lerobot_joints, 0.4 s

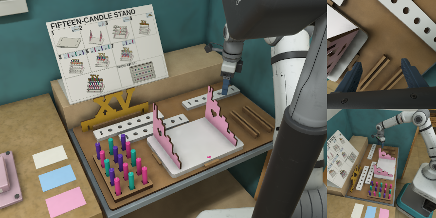R joints -1 33 89 0 58 -67, 644 7 949, 0 1 -100, 92 -39 0, 68. Torso joints 455. Base. Camera -337 339 1609, 79 -7 -61, -8 -100 1
{"j1.pos": -0.6, "j2.pos": 33.3, "j3.pos": 89.1, "j4.pos": 0.4, "j5.pos": 57.6, "j6.pos": -66.6, "grip.pos": 62, "t1.pos": 455.0, "forward.pos": 0.0, "left.pos": 0.0, "turn_left.pos": 0.0}

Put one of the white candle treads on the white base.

{"j1.pos": -0.6, "j2.pos": 40.2, "j3.pos": 79.3, "j4.pos": 0.3, "j5.pos": 60.1, "j6.pos": -83.4, "grip.pos": 62, "t1.pos": 455.0, "forward.pos": 0.0, "left.pos": 0.0, "turn_left.pos": 0.0}
